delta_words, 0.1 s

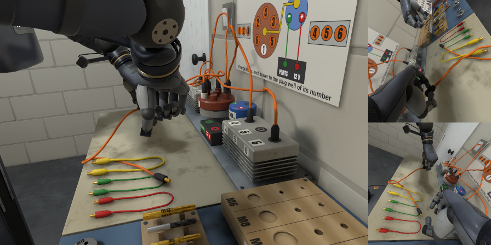R -69 176 408, -17 98 2, 13 0 99, 12, tips 17 28 106, 17 66 108, 7 43 74, -10 40 66, -21 39 60. L -131 223 693, 18 97 14, -65 1 76, 3, tips 19 -33 107, 18 -58 108, 7 -45 63, -10 -43 56, -22 -42 51. Base. Camera 321, -2 37 93, 100 6 0

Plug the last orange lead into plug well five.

R right 0 open 1t500500500i500500500m500500500r500501500l500500500 L left 19 down 17 away 36 ccw 9 close 3t501477483i505521484m500500500r500500500l501500500
